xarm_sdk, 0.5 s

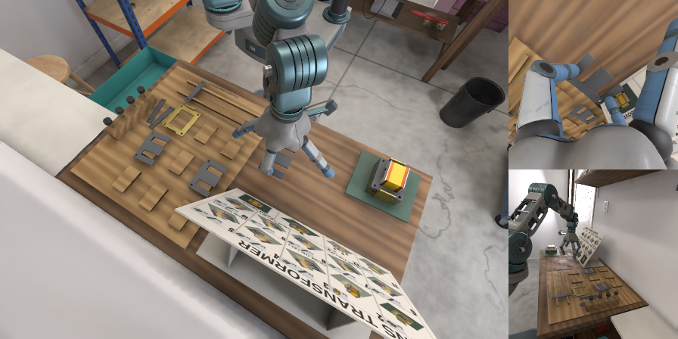R 489 244 110, 0 0 -100, 100 6 0, 72, tips 0 -46 157, 127 0 136, 0 45 158, -112 0 148. Base. Camera 758 335 617, -37 -21 -91, -51 86 1
arm.set_servo_cartesian([488.7, 243.5, 109.9, 179.9, 0.0, 93.4])
arm.set_gripper_position(380)
arm.move_thumb(0.0, -45.7, 157.5)
arm.move_index(126.6, 0.0, 135.6)
arm.move_middle(0.0, 45.0, 158.2)
arm.move_ring(-111.6, 0.0, 147.6)
base.move(0.0, 0.0, 0.0)

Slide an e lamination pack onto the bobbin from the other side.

arm.set_servo_cartesian([418.8, 362.7, 112.2, 179.9, -0.2, 93.5])
arm.set_gripper_position(300)
arm.move_thumb(0.0, -13.5, 146.3)
arm.move_index(126.7, 0.0, 135.2)
arm.move_middle(0.0, -4.7, 132.3)
arm.move_ring(-111.3, 0.0, 147.9)
base.move(-0.1, 0.0, 0.0)
